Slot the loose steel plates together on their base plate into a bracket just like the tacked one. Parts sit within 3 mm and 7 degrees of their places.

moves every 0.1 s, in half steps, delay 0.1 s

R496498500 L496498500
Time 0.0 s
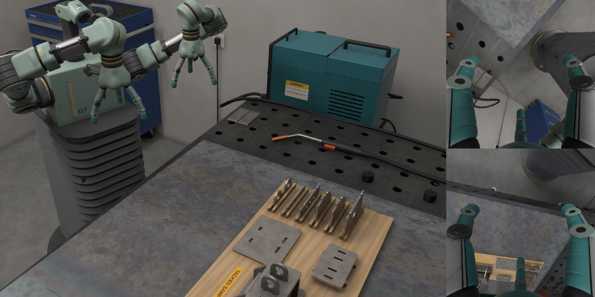C532 R420654550500600500577500564142t500418647i571541647m429541647e355616533 L470661626500600501424500435142t500582647i571459647m429459647e487627689

R496492500 L496492500
R496480500e503484501 L496478500e501482497
R498460501e503466501 L498460501e501464497
R496442502e504448503 L498442501e500446496
R496434502e504440505 L496434502e498440496
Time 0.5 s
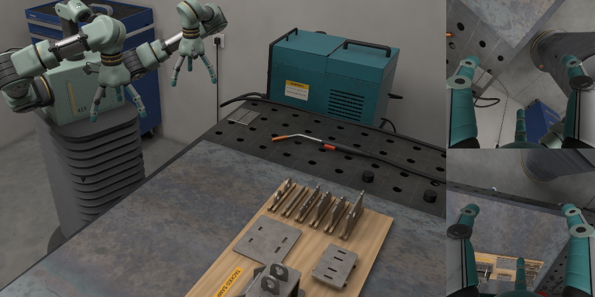C532 R420651550500600500576500564142t500418647i571541647m429541647e355614533 L470658626500600501424500435142t500582647i571459647m429459647e487625689

R496438502e504442503 L496436502e498442496
R496440502e504446503 L496438500e500442496
R497446499e504448500 L497444499e502446495
R497454499e504456494 L497454499e505452496
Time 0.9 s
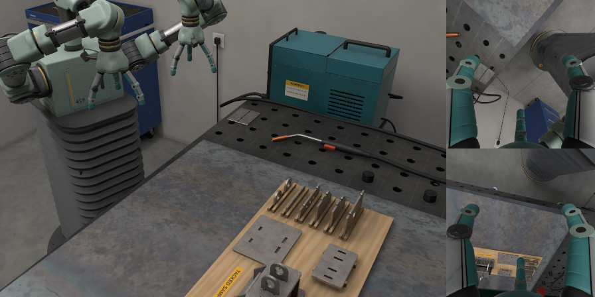C532 R420641550500600500576500564142t500418647i571541647m429541647e355604534 L470648626500600500424500435142t500582647i571459647m429459647e487615689

Re504472494 Le505468497
hold
hold
hold
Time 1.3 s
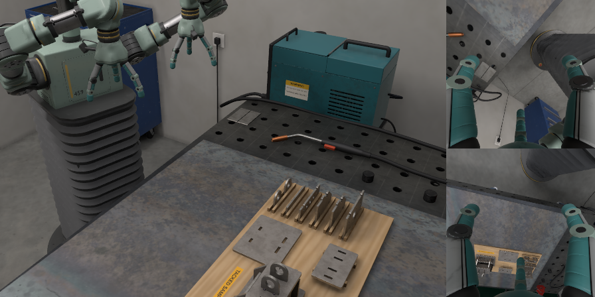C532 R420636550500600500577500564142t500418647i571541647m429541647e355598533 L470642626500600501424500435142t500582647i571459647m429459647e487609689

hold
hold
B500500501
B500499505
B501497511
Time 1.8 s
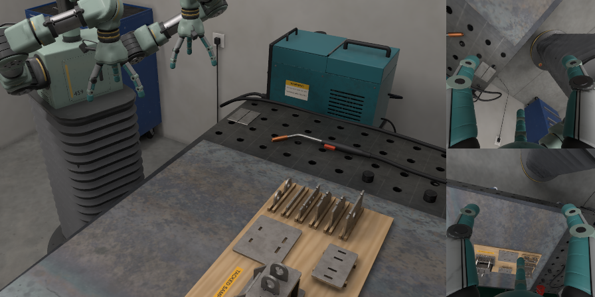C532 R420636550500600500576500565142t500418647i571541647m429541647e355598533 L470643627500600501424500435142t500582647i571459647m429459647e487609689

B502495518
B502493523
B502492529
B503491535
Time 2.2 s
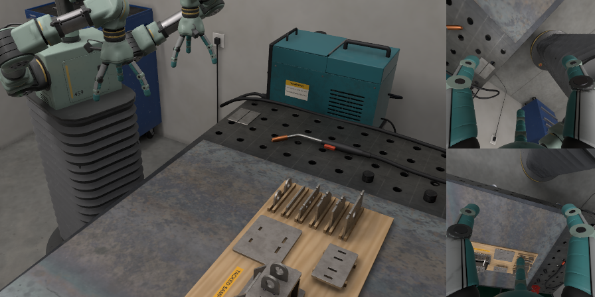C532 R424636551500600500573500568142t500418647i571541647m429541647e359598531 L470643630500600501427500431142t500582647i571459647m429459647e484609694

B504489540
B504488545
B504487550
B505485555
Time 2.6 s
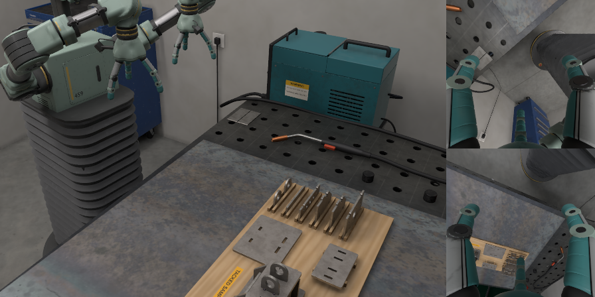C532 R433636556500600500563500577142t500418647i571541647m429541647e370598528 L469642640500600501437500422142t500582647i571459647m429459647e475609704

B505483560
B506483565
B506482568
B507481571
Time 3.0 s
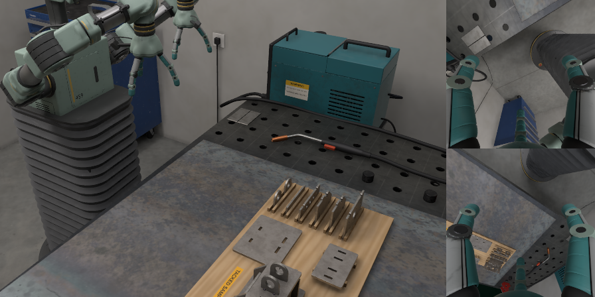C532 R444636564500600500548500588142t500418647i571541647m429541647e387598526 L464642654500600501453500412142t500582647i571459647m429459647e459609717

B507480575
B507479578
B507478581
B508478583
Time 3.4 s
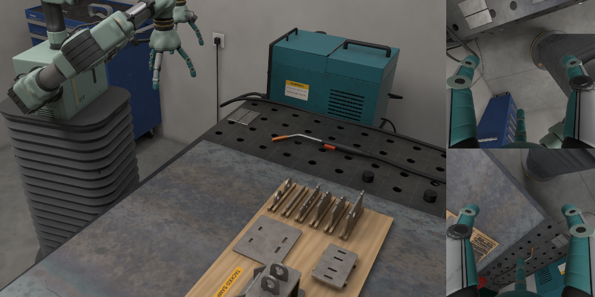C532 R456636578500600500528500596142t500418647i571541647m429541647e408598527 L455643669499600500473500404142t500582647i571459647m429459647e437609729

B509478584
B509477586
B508477587
B508477587
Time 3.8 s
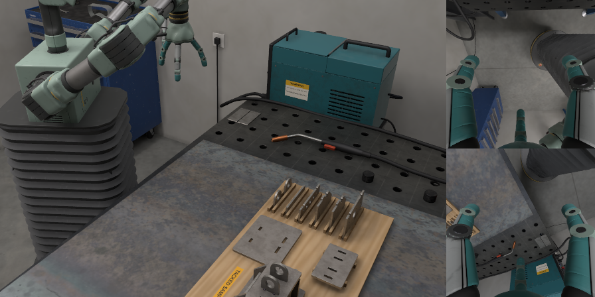C532 R465636595500600500502500600142t500418647i571541647m429541647e431598534 L441643683499600500499500400142t500582647i571459647m429459647e409609737

B508477587
B508477587
B508477587
B509477585
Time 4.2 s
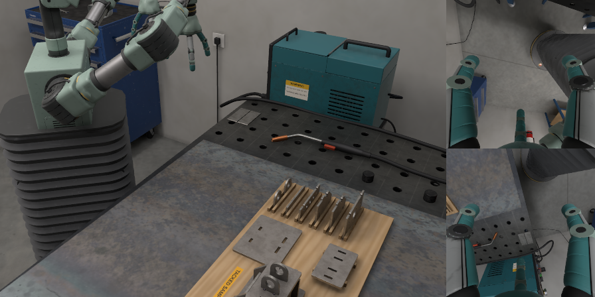C532 R469636615500600500477500597142t500418647i571541647m429541647e453598547 L423642694499600500524500403142t500582647i571459647m429459647e378609737

B509477584
B508478582
B507479580
B507480576
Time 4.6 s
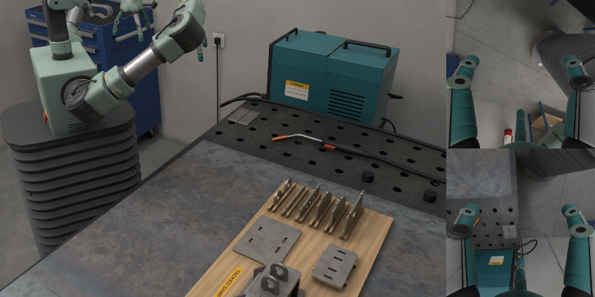C532 R469636634500600500453500589142t500418647i571541647m429541647e470598564 L406642699499600500547500412142t500582647i571459647m429459647e351609730

B507480573
B507481570
B506482567
B505484562
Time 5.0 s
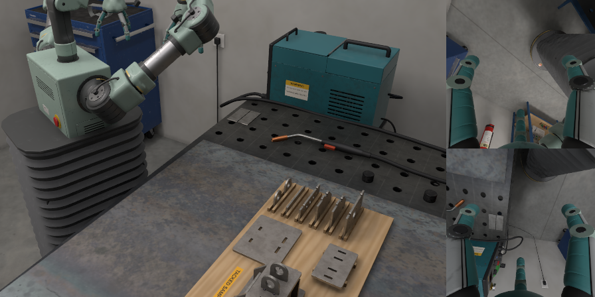C532 R465636650500600500436500576142t500418647i571541647m429541647e480598583 L388642700499600500565500424142t500582647i571459647m429459647e328609719

B505485558
B505486553
B504487548
B504488543
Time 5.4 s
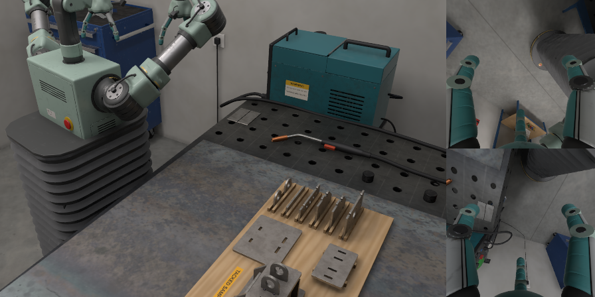C532 R460636661500600500425500566142t500418647i571541647m429541647e486598599 L376642699499600500576500435142t500582647i571459647m429459647e312609706

B503489538
B503491532
B502493526
B502495521
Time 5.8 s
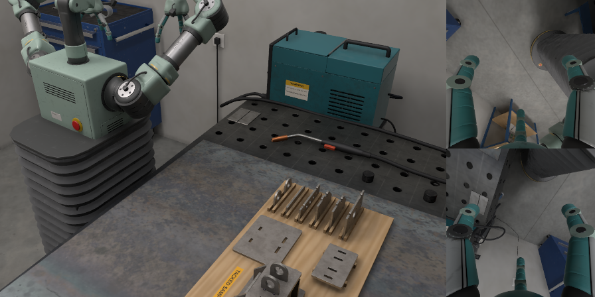C532 R455636669500600500417500556142t500418647i571541647m429541647e488598609 L367642696499600500583500445142t500582647i571459647m429459647e303609696

B501496515
B501497509
hold
hold
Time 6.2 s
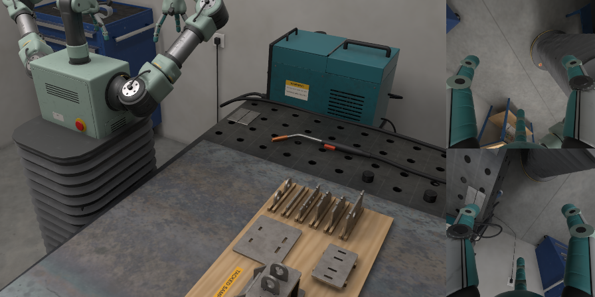C532 R453636671500600500415500553142t500418647i571541647m429541647e489598614 L364642695500600500586500448142t500582647i571459647m429459647e299609692

hold
hold
B500498500
B497491500
B495484500
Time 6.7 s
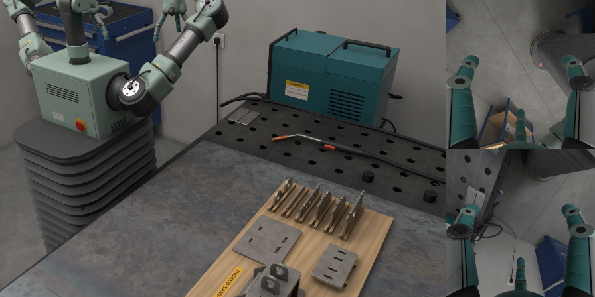C532 R453636671500600500415500553142t500418647i571541647m429541647e489598614 L364643695500600499585500448142t500582647i571459647m429459647e300609691

B495484500
hold
hold
hold
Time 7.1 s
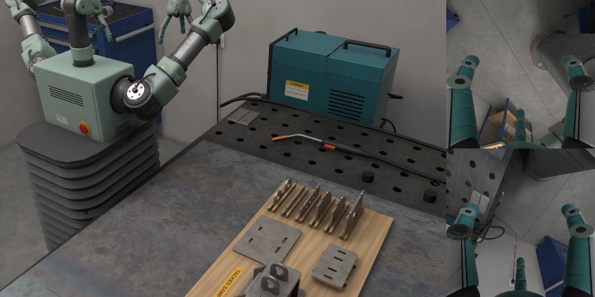C532 R458635665499600501415499553142t500418647i571541647m429541647e493598609 L370642689499600500585501448142t500582647i571459647m429459647e304609687

hold
hold
hold
hold
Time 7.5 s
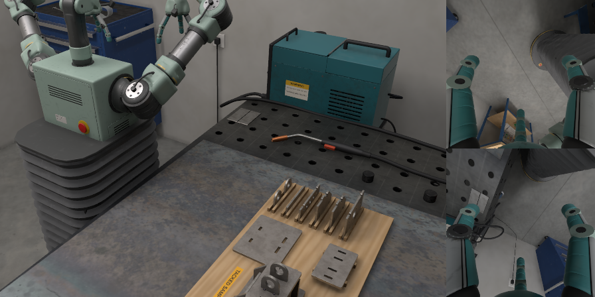C532 R456636668500600500415501553142t500418647i571541647m429541647e492598610 L367643692500600499586500448142t500582647i571459647m429459647e303609687

hold
hold
hold
R501528497t500506500i495497500m505497500
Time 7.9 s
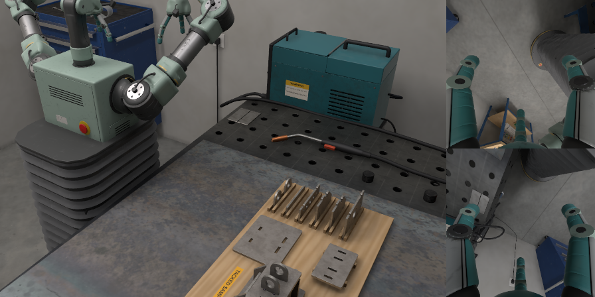C532 R457636666500600500415500553142t500418647i571541647m429541647e493598610 L369642691499600500585500448142t500582647i571459647m429459647e303609687

R505560491t500512500i490494500m510494500
R511596481499500498500t500511500i490494500m510494500
R520618473t500509499i491495499m509495499
R531626459499500498500t500506500i491495500m509495500
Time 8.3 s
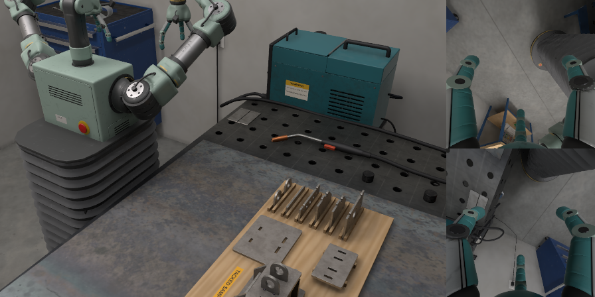C532 R457643666501600500415500553126t500429647i562535647m438535647e496603611 L368642691500600500586500448142t500582647i571459647m429459647e303609687

R542622445499500498500t500505500i490495500m510495500
R555608425t500506500i490494500m510494500
R566592411498500496500t500507500i490494500m510494500
R576576400t500508500i490494500m510494500
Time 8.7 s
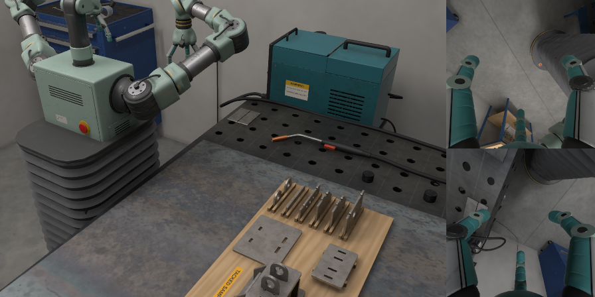C532 R463664659502600499415502553104t500436647i550529647m449529647e508617606 L368643691500600499585500448142t500582647i571459647m429459647e303609687

R583562394t500508500i490494500m510494500
R585548391497500499500t500508500i490494500m510494500
R588538387496500497500t500508500i490494500m510494500
R589528385t500508500i489494500m511494500
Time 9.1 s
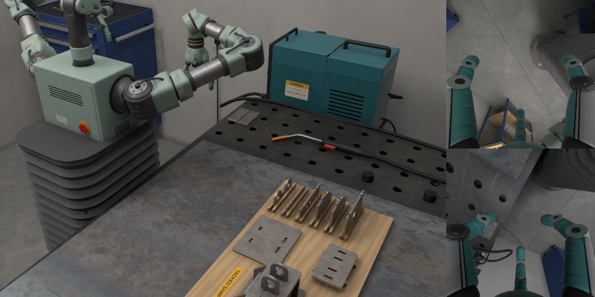C532 R476675643503600499415503553080t500446647i539522647m461522647e519625590 L368642691500600500585500448142t500582647i571459647m429459647e303609687

R589522385t500511500i489494500m511494500
R589516385496500497500t500512500i489494500m511494500
R589512385t500512500i490494500m510494500
R589508385498500496500t500512500i495497500m505497500
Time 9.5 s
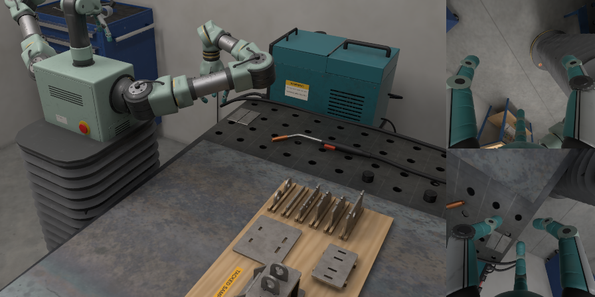C532 R491680624504600498415505553052t500459647i526515647m474515647e526630566 L368642691499600500585500448142t500582647i571459647m429459647e303609687

R589506385498500496500t500513500i496497500m504497500
R591504384t500512500
R591502384496500497500t500505498i491495496m509495496
R591500384496500497500t500503500i499500500m501500500
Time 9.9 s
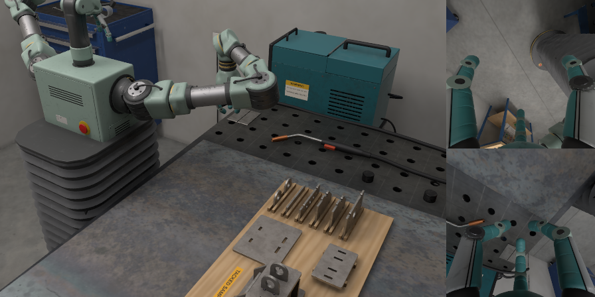C532 R506681606506600497415506553032t500474647i520511647m480511647e525635542 L369642691499600500585500448142t500582647i571459647m429459647e303609687

R589498385t500502500 L499498498
R589498385498500496500
R590498386497500495500
R590498386
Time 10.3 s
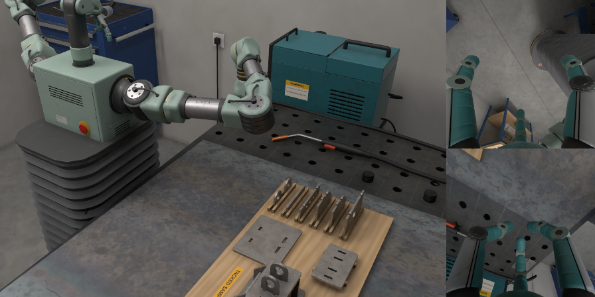C532 R521681587506600496415507552028t500478646i519511647m481511647e520644522 L369642691499600500585500448142t500582647i571459647m429459647e303609687

R590496386
R591496384496500497500
R591496384496502495500e461508441 Le503500501
R591496384e462492443
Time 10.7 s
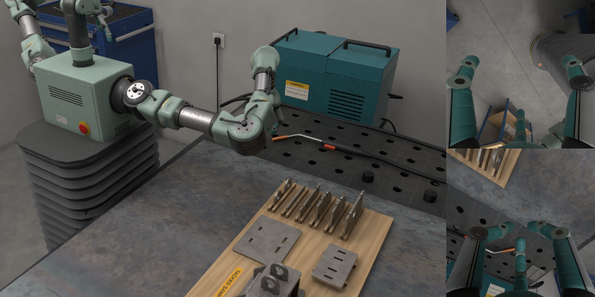C532 R536682568508600496415509552028t500478646i519511647m481511647e513652509 L369642691499600500585500448142t500582647i571459647m429459647e304609687

R593496383e463478449 Le503498501
R593496383497500495500e467472458 Le503500501
R591500384e471468467
R592502386497500495500e477464475 Le503500501
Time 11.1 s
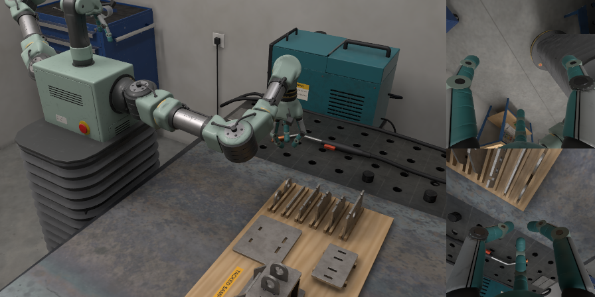C532 R551682549509599494416510553028t500478646i519511647m481511647e507650501 L369642691499600500585500448142t500582647i571459647m429459647e304609687

R592504386497500495500e484460485
R590508386497500495500e493470494
R590510386497500495500
R591516388497500495500
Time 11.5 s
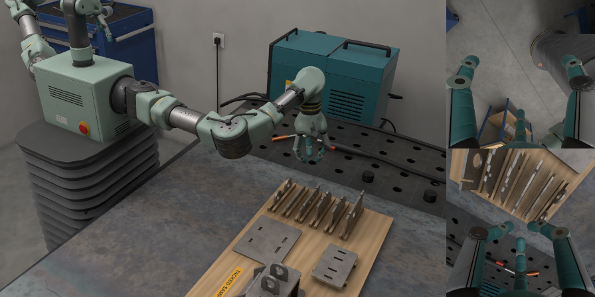C532 R566683530510599493416512552028t500478646i519511647m481511647e504644497 L369642691499600500585500448142t500582647i571459647m429459647e304609687

R589522389497500495500
R583528399
R571532411
R557534429498500496500
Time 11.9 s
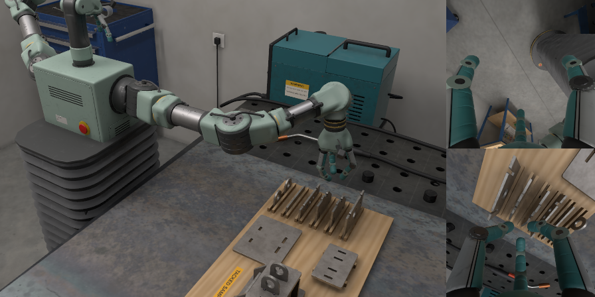C532 R581687512512599493416514552028t500478646i519511647m481511647e507643501 L369642691499600500585500448142t500582647i571459647m429459647e304609687

R542534445
R532530460
R522524472498500496500
R514514482
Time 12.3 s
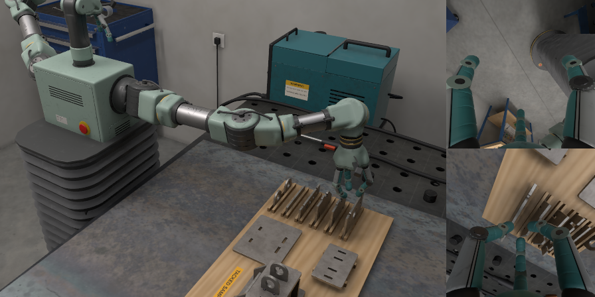C532 R589693502513599492416515552028t500478646i519511647m481511647e512645507 L369642691499600500585500448142t500582647i571459647m429459647e303609687

hold
hold
hold
hold
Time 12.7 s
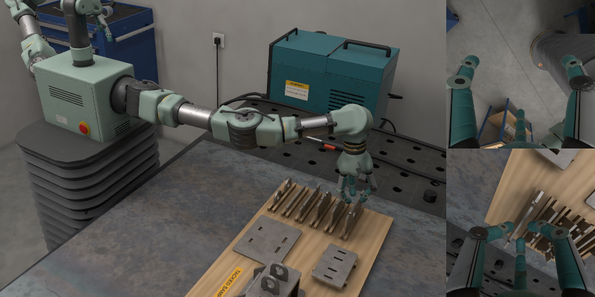C532 R591695500514599492416516552028t500478646i519511647m481511647e513646509 L369642691499600500585500448142t500582647i571459647m429459647e303609687

hold
hold
R496496500
R493494499
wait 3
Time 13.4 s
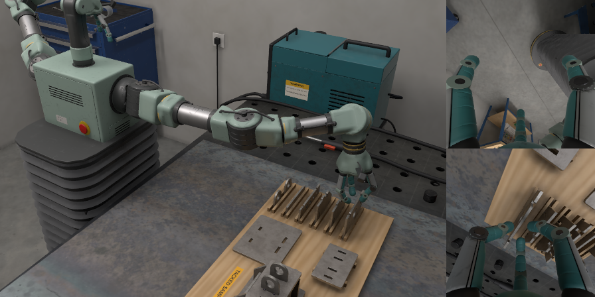C532 R591695500514599491416516552028t500478646i519511647m481511647e513645509 L369642691499600500585500448142t500582647i571459647m429459647e303609687

hold
R498510501t500505500i495497500m505497500
R499524503
R500534500t500505500i495497499m505497499
R498534501t500505500i495497499m505497499
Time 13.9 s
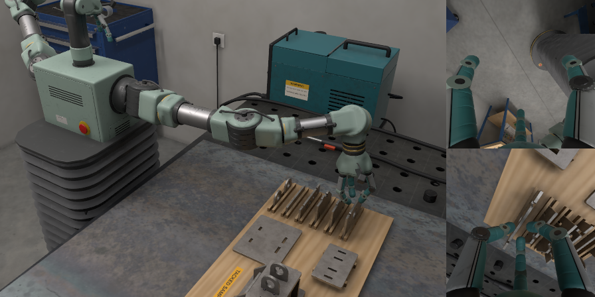C532 R591696500514599491416516552021t500482646i516510647m484509647e513646509 L369642691499600500585500448142t500582647i571459647m429459647e303609687

R497528499t500505500i495497500m505497500
R497520499t500505500
Rt500499500i496497500m504497500
Ri495497500m505497500
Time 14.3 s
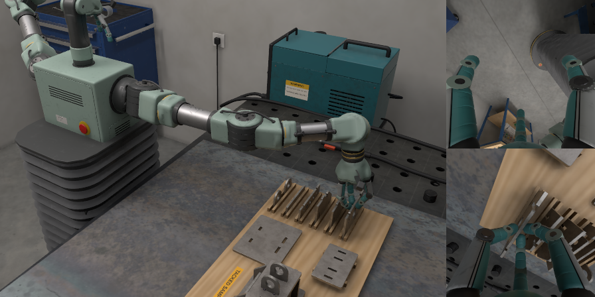C532 R591702500514599491416516552010t500487647i511507647m489507647e512647508 L369642691499600500585500448142t500582647i571459647m429459647e303609687

Ri495497500m505497500
Ri495497500m505497500
Rt500506498i494496496m506496496
Rt500515493i484490488m516490488
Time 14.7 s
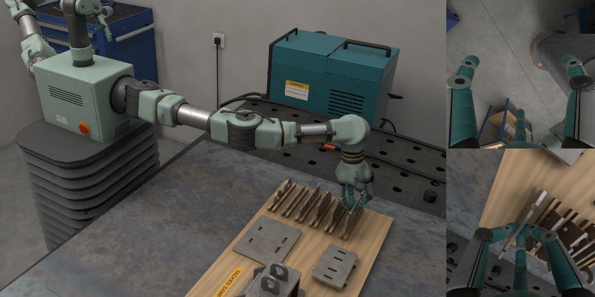C532 R591703500514599492416516552006t500484647i507505648m493505648e512647508 L369642691499600500585500448142t500582647i571459647m429459647e303609687

Rt500523487i475485478m525485478
Rt500523486i474484476m526484476
R497484499t500523486i474484477m527484477
R497464499m526484477
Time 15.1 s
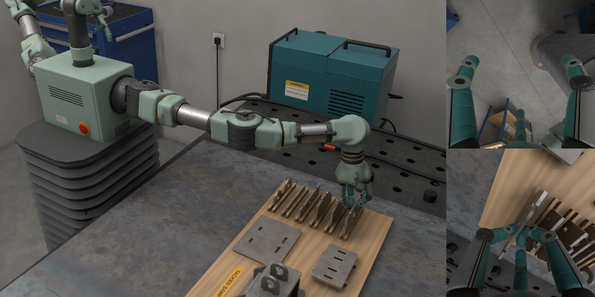C532 R591703500514599492416516552001t500487646i505504646m495504646e512647508 L369642691499600500585500448142t500582647i571459647m429459647e303609687

R494436492500500500500
R485410483501500502500
R469400468503500505500
R446402452506500508500
